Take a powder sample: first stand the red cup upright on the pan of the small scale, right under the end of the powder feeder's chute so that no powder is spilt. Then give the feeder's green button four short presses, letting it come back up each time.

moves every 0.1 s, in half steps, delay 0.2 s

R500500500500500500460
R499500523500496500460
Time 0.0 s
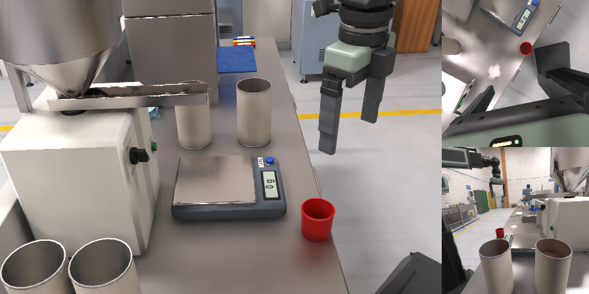C533 R547587390500600500571500571110e568520403

R494500558501492502460
R488500587501488502460
R485500603501486502460
R479500606502484501460
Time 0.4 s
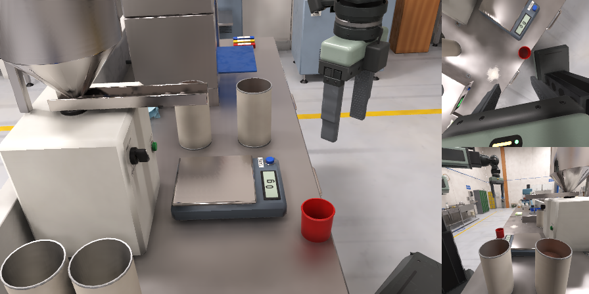C533 R545587401499600500567501574068e568520412

R472500604503484503461
R466500602503484503500
R459500602503482503500
R452500600503482503500
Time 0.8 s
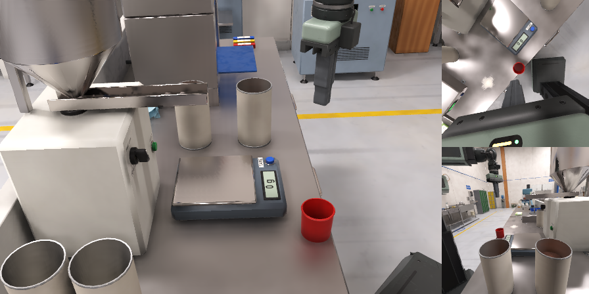C533 R540587423497600500557501582000e565520431

R447500597503484503500
R442500594503486503500
R439500591504486501500
R437500590504486501500
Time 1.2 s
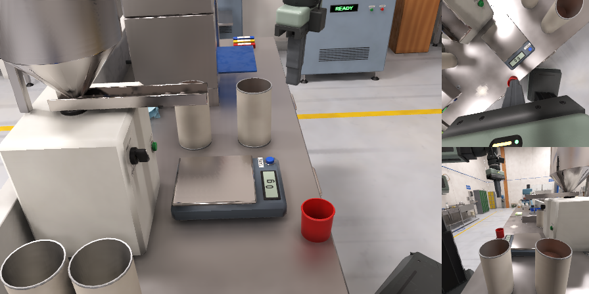C533 R529587444495600501547502588000e557520448

R434500588503486503500
R434498588503486503500
R434498586503488503500
R432500587503488503500
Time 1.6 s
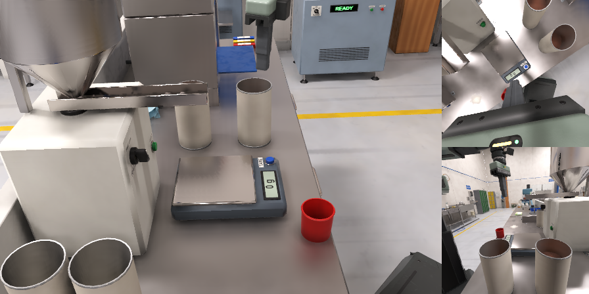C533 R516587461494600502538501592000e547520460

R432500587501488504500
R438500581501490504500
R446498570502492501500
R464498546
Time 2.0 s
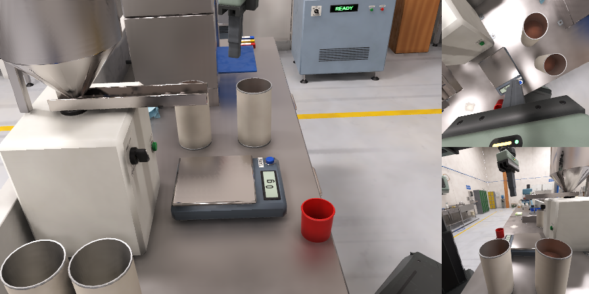C533 R500587482492600501529501596000e531520479

R485500519502498501500
hold
hold
hold
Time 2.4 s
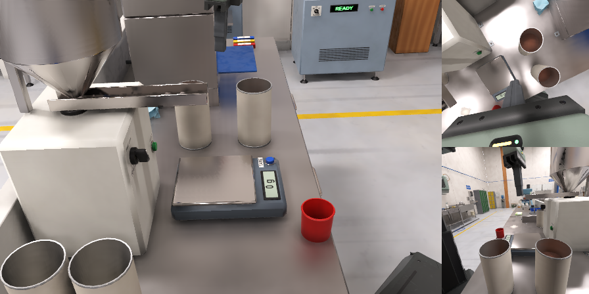C533 R496587488492600502526500597000e526520484

R500502500
R500506500
R500516500e501516502
R500524500e501524502
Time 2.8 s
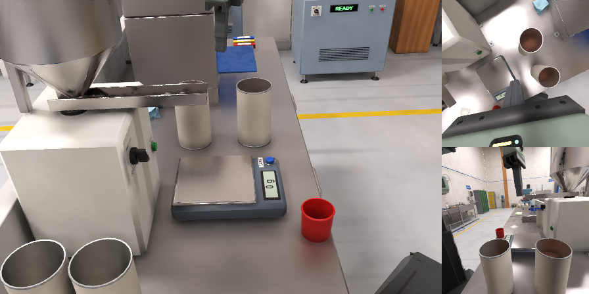C533 R496587488492600503526500596000e526520484

R500532500e501532502
R500540500e499538502
R500546500e499544502
R500552500e499544502
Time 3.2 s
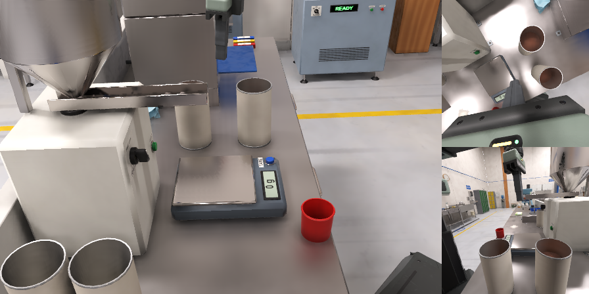C533 R496594488492600503526500596000e526527484

R500556500e497544503
R500556500e497544503
R500556500e499544502
R500556500e501544502
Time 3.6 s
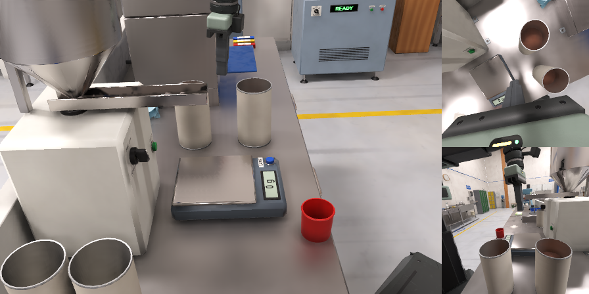C533 R496604488492600502526500596000e526537484

R500558500e499544502
R500556500e499544502
R500556500e501544502
R500556500e501544502
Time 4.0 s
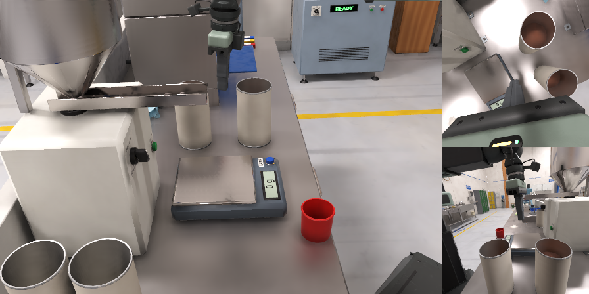C533 R496614488492600502526500596000e526547484

R500558500e501544502
R500558500e501544502
R500558500e501544502
R500558500e501544502
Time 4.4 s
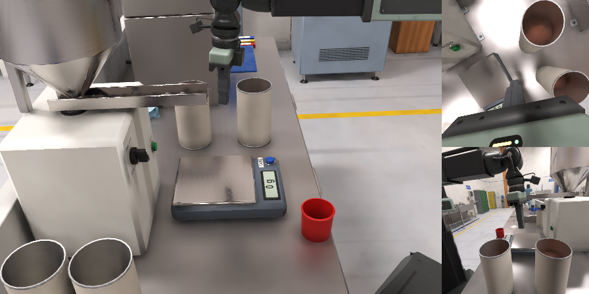C533 R496624488492600502526500596000e526557484

R500558500e501544502
R500558500e501544502
R500558500e501544502
R500556500e501544502
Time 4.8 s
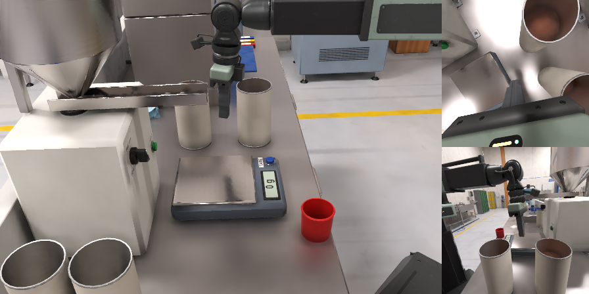C533 R496634488492600502526500596000e526567484

R500558500e501544502
R500556500e501544502
R500556500e501544502
R502556499e501544502
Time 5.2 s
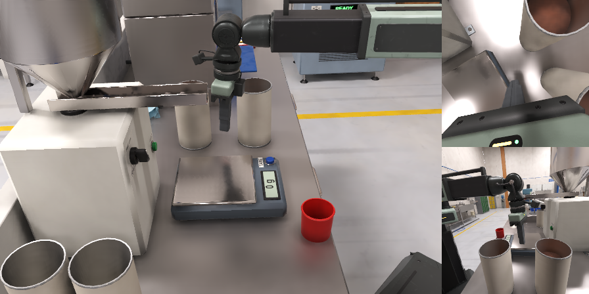C533 R495644488492600502526500596000e526577484

R502556499e501544502
R500556500e500544500
R500556500e498544501
R500554500e501544502
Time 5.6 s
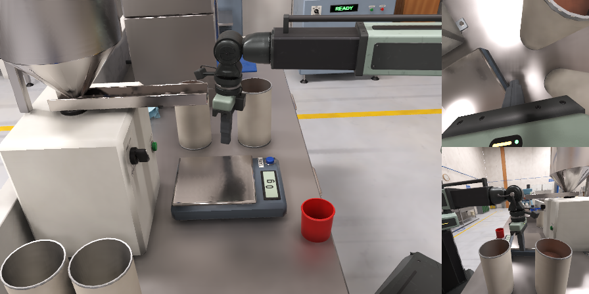C533 R496654488492600502526500596000e526587484

R500548500e501544502
R500538500e502538501
R500526500e501526502
R500512500e500514500
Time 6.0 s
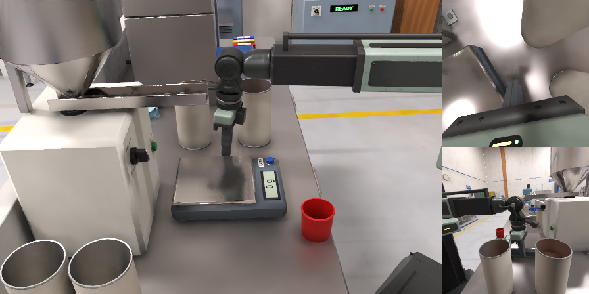C533 R496664488492600503526500596000e526597484

R500504500
hold
hold
R500500485
R498500473498502501500
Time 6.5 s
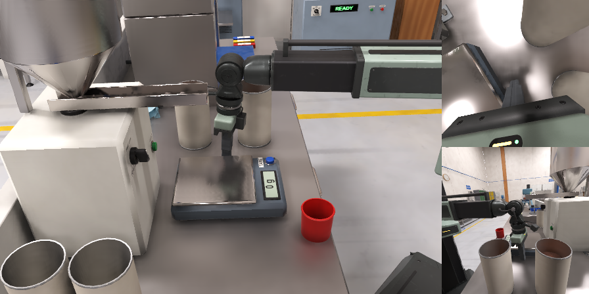C533 R496665488492600503526500596000e526599484

R499500469
R499500469500502500500
R501500468
R500500466500502500500
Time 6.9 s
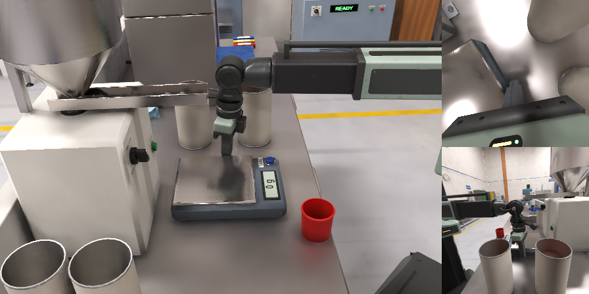C533 R496665483492600502528500596000e526599479

R500500466
R500500471501502502500
R500496492503502510500
R498492515506502521500
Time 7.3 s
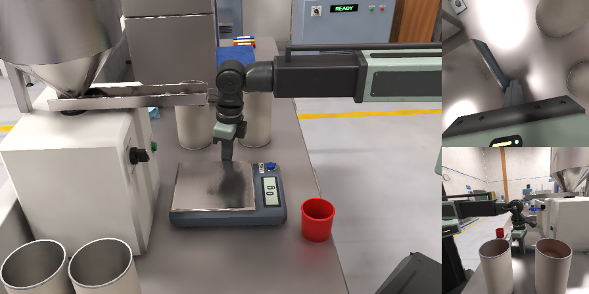C533 R496665477491600503528500596000e526599475

R501488525509504529500
R500484521509508531500
R500478515511514530500
R501472510511516530500
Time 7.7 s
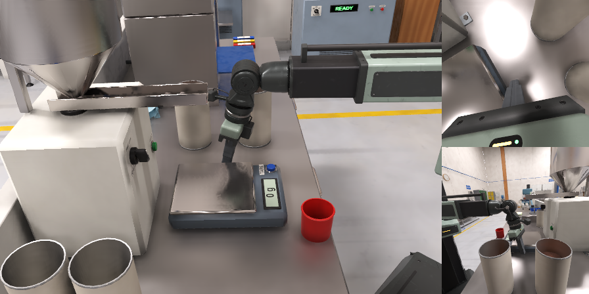C533 R495663480473596509532500595000e539599473

R504468505513518530500
R504466505512518528500
R504462505514518527500
R504460505516518526500
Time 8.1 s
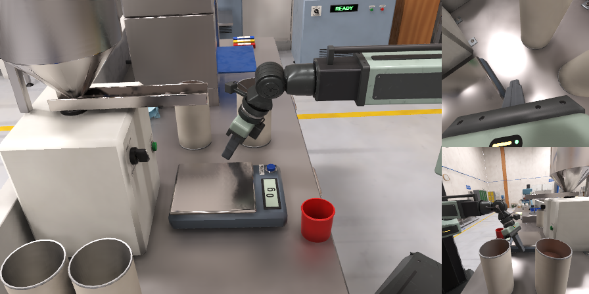C533 R496657482455587522544500590000e551599467

R504458505516518525500
R504458505515516523500
R501472504508510514500
hold
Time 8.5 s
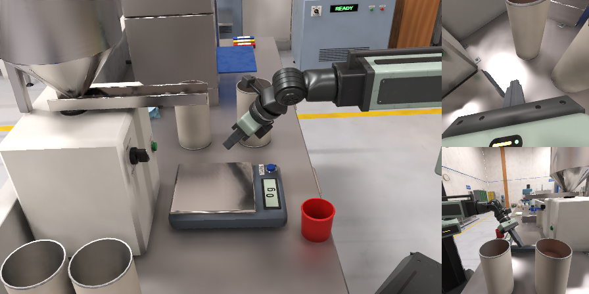C533 R497649483445575536554500584000e558599461

hold
hold
R526498469502506499540
R548498436502514499540
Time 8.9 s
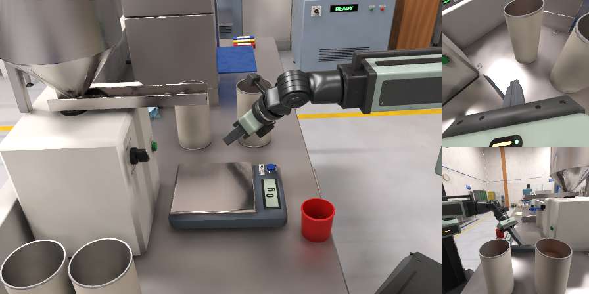C533 R497647483442572539557501582000e560599459

R554498413500518500540
R548498409500520500540
R549498406500520500540
R553500405500520500540
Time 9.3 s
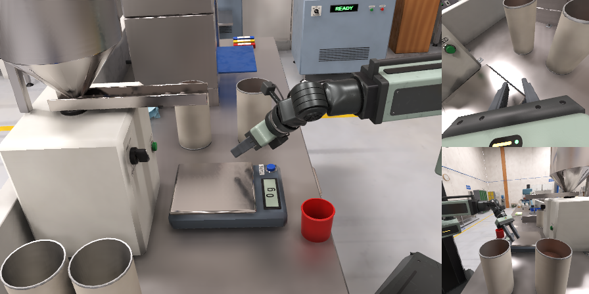C533 R506646469446571545565500576043e566599447

R559500410499520498538
R562500413499518498500
R567500416499518498500
R572502418499518498500
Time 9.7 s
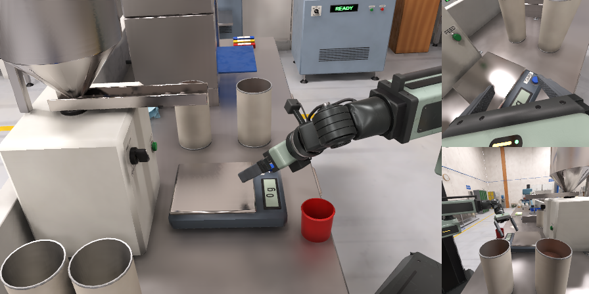C533 R520646447454571554576500565110e573599421

R575502421499518498500
R575500428499518498500
R566500441499516498500
R552502457499512498500
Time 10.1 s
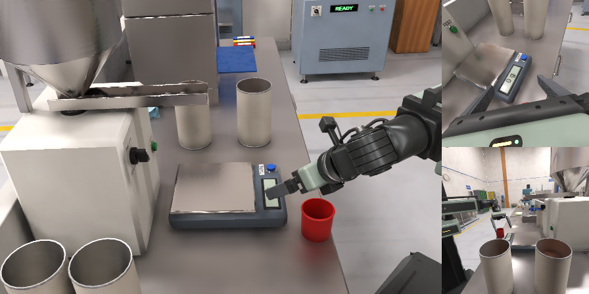C533 R534646432460570559583500556110e580599408

R531502478
R510502493
hold
hold
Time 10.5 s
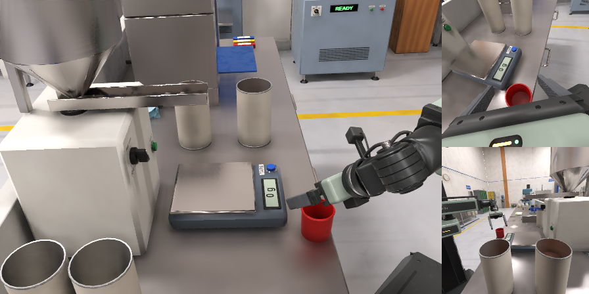C533 R543646424464570562587500550110e586599399

R500502500
R500510500e498508501
R500524500e499524498
R500540500e498538501
R500552500e497544503
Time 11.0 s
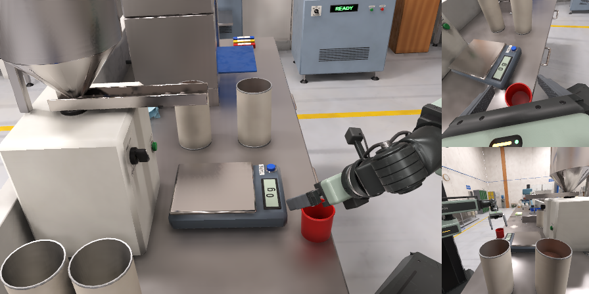C533 R543647424465571561587500550110e586601399

R500558500e495544506
R500556500e497544503
R500550500e498544501
R500542500e501544496
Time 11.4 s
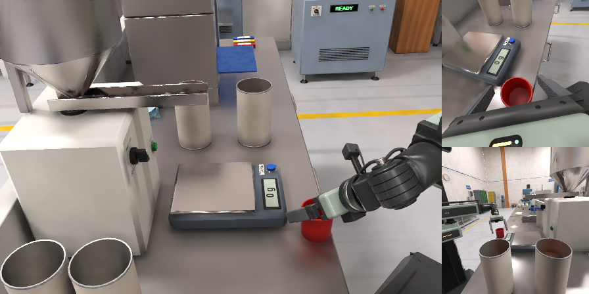C533 R543658424465572560587500550110e586611399

R500526500e500534494
hold
hold
hold
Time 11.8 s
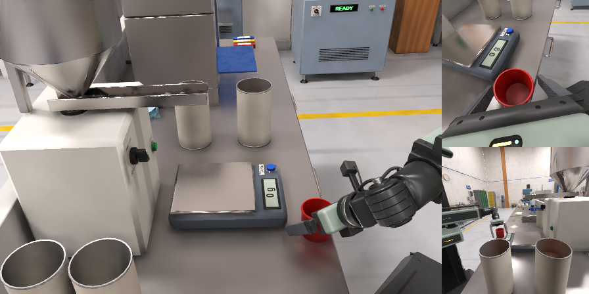C533 R543665424465571561587500550110e586618399

hold
hold
R500500500500502500460
R500500500500502500460
R500500500500500500460
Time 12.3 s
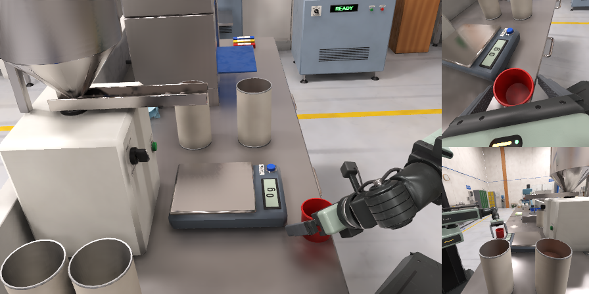C533 R543665424465571562587500550110e586618399

hold
R500500500500500500460
R500500500500500500460
R500500500500500500490
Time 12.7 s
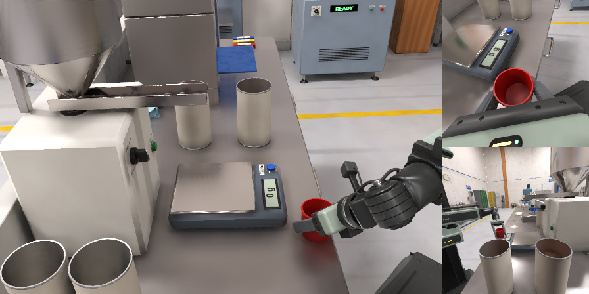C533 R543665424465571562587500549065e586618399

R500500500500500500490
R500500500500500500490
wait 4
R500494500
R500482500e501482502
R500466500e502468499
R500452500e502458499
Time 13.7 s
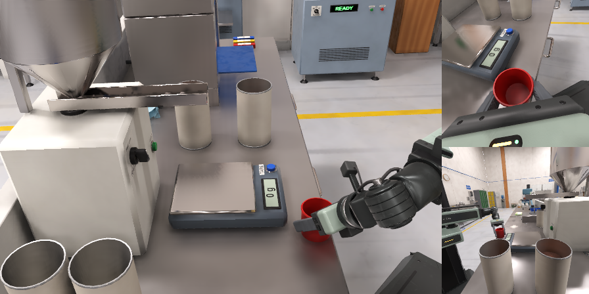C533 R543663424465571562587500549065e586616399

R500448500e503456497
R500452500e502456499
R500464500e501462502
R500482500e501480502
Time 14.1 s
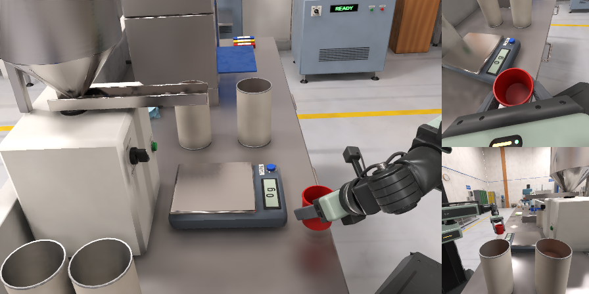C533 R543653424465570562587500549065e586606398

hold
hold
hold
hold
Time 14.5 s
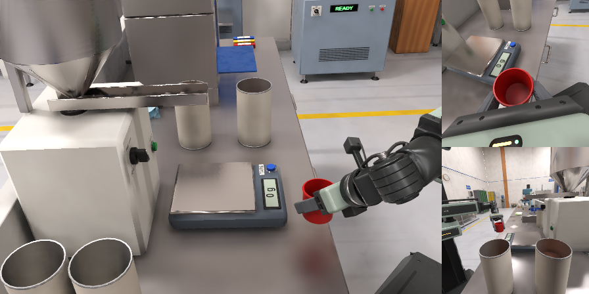C533 R543651424465571562587500549065e586604399

R483484507507500504500
R463470515515498508500
R443470519515486510500
R431476520511472509500
R428484519506464507500
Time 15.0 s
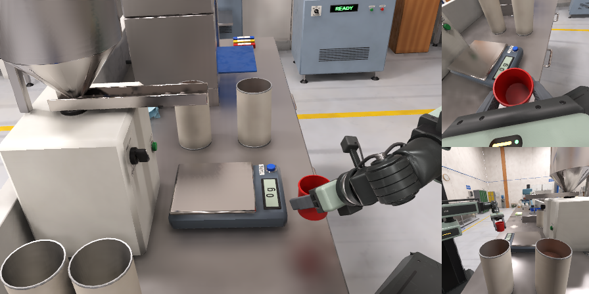C533 R537648426462565565586500551065e582604398

R427490513503462503500
R424492510503462503500
R423494506501460502500
R424496504501460502500
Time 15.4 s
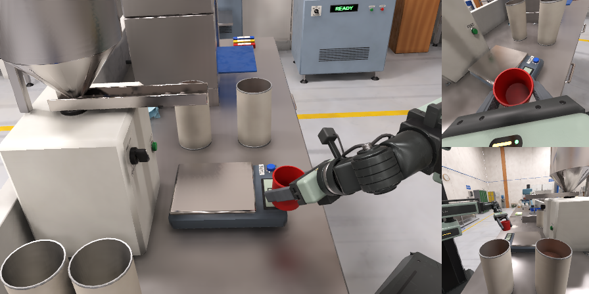C533 R522645429444561556571500571065e579604407

R426498505499460502500
R432500510498460501500
R437500512498460501500
R444500515498462501500
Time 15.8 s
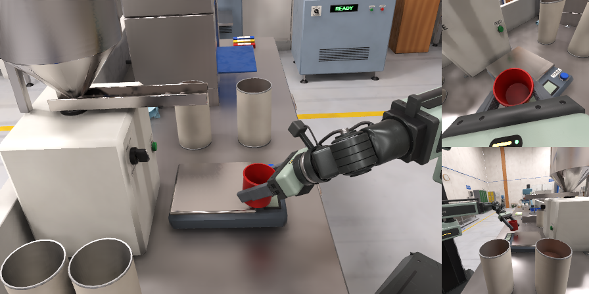C533 R505644431430561538547500588065e574604419

R451502517500462500500
R460504518499460498500
R466508518499462496500
R467516516498472492500
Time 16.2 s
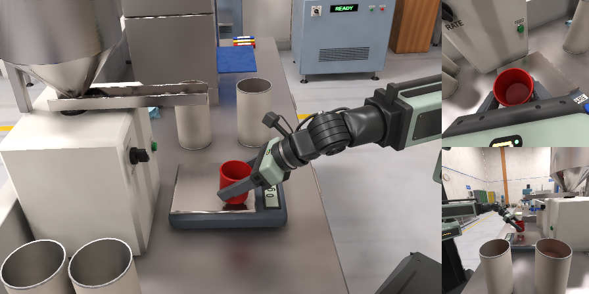C533 R493645434423562517521499598065e568604433

R466524512498480486500
R475526507498488486500
R489522505499496488500
R499512502500500492500
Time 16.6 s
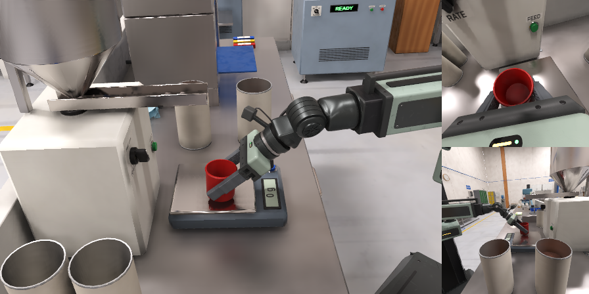C533 R486649437426567501501500600065e559604442

R500504500
R500502500
hold
R500502500500500500540
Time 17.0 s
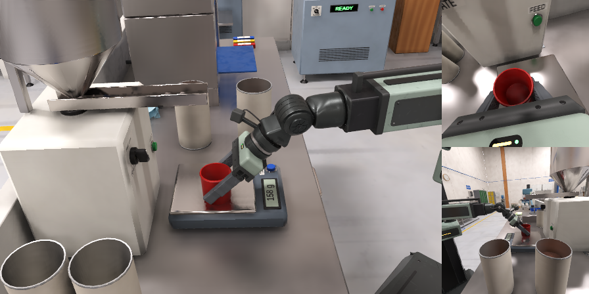C533 R485651437429571500500500600065e557604443

R500502500500500500540
R500502500500500500540
R500502500500500500540
R500500500500500500536
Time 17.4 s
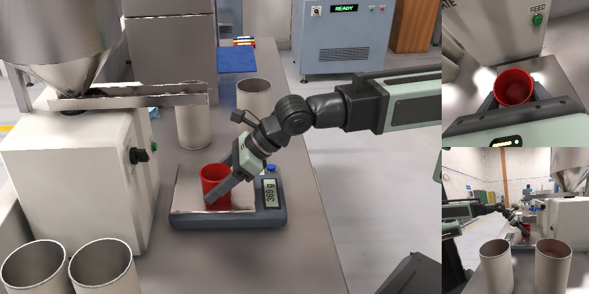C533 R485651437429571500500500600065e557604443

R500500500
hold
hold
hold
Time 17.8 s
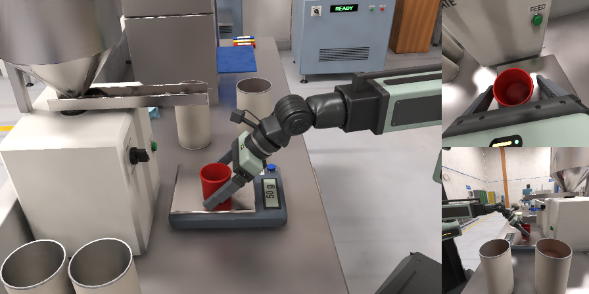C533 R485651437429571500500500600105e557604442

hold
R500498500
R496484499498500509500
R491466497499500519500
R486450496500502527500
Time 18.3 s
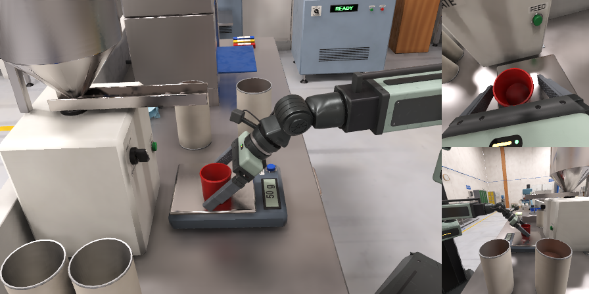C533 R485651437429570500500500600110e558604443

R485438498501502533500
R483432511500500535500
R481432527500500534500
R479448548501500525500
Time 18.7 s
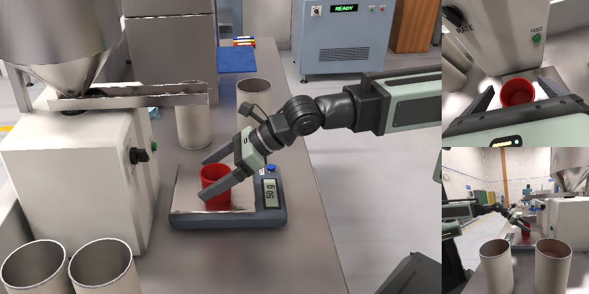C533 R482640437416554501501500600110e564604443

R480466558501500516500
R487480541
R496492516
hold
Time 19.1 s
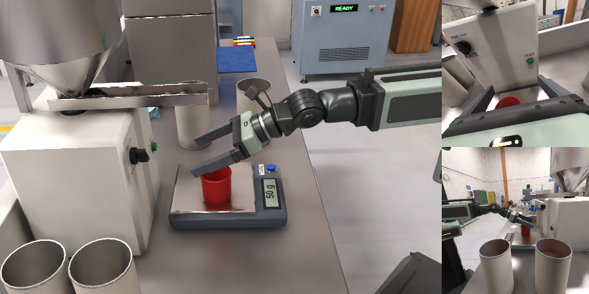C533 R478631447409540500501500600110e564604451

hold
R496500516500496500460
R493502531500492500460
R490504543501490498460
